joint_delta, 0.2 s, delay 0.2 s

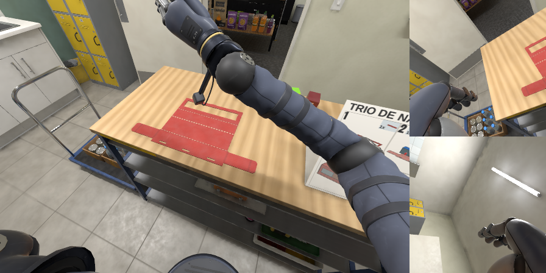R joints 71 10 -61 104 -11 -36 5, 590 147 1354, 97 23 6, -22 82 53, 96, tips 15 -12 123, 21 106 124, 4 106 125, -13 107 122, -28 104 102. L joints 43 111 -1 97 112 -92 6, 343 503 1362, 0 0 -100, -100 0 0, 96, tips 15 12 123, 21 -106 124, 4 -106 125, -13 -107 122, -28 -104 102. Torso joints 754. Base. Head 10 49. Camera 127 14 1462, 65 11 -75, 17 -99 0

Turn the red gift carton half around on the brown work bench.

R420507521520620254693500t500500500i500500500m500500500r500500500l500500500 L506498494503498500501500 T502 B500500500 E500500
